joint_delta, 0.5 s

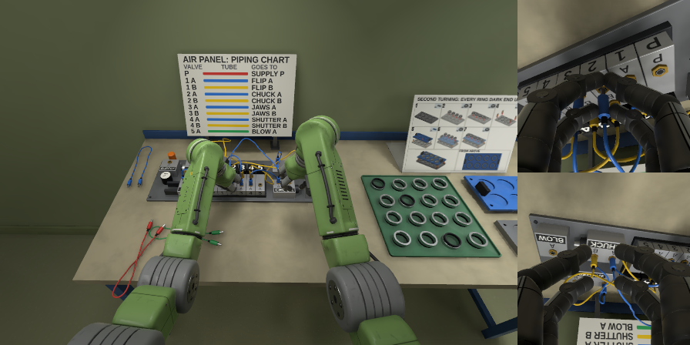R joints -9 2 73 41 41 -120 -51, 629 -109 170, 33 6 -94, -18 98 0, 21, tips 18 -19 147, 18 18 147, -18 18 147, -18 -19 147. L joints -6 27 19 64 36 -101 -79, 705 106 76, 42 -14 -90, 44 90 7, 0, tips 18 6 146, 18 -6 146, -18 -11 146, -18 13 146. Torso joints 771. Base. Head 0 46. Camera 115 0 739, 70 0 -72, 0 -100 0

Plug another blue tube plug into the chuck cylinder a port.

R500502499499500500500501t500500500i500500500m500500500r500500500 L500505493491497508497501t500497498i500505498m500507498r500493497 B500500500
